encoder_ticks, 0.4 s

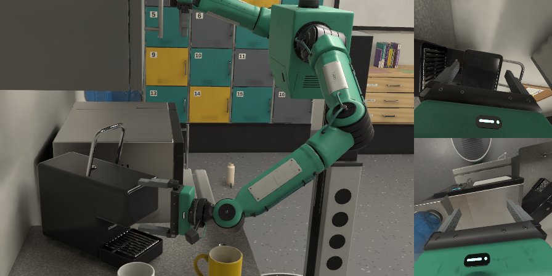R joints 107 7 -76 89 -73 106 -93, 495 81 534, 0 0 -100, 0 100 0, 110. L joints 12 71 -40 66 -147 -43 -51, 620 645 178, 95 -32 0, 0 0 100, 110. Torso joints 865. Camera 608 1751 712, -12 -94 -31, -99 11 4
3269,2122,1182,3057,1222,3249,985,110,2188,2850,1595,2804,371,1561,1473,110,865

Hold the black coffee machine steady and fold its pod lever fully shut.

3269,2122,1182,3058,1222,3249,986,110,2325,2817,1474,2757,379,1573,1475,110,865
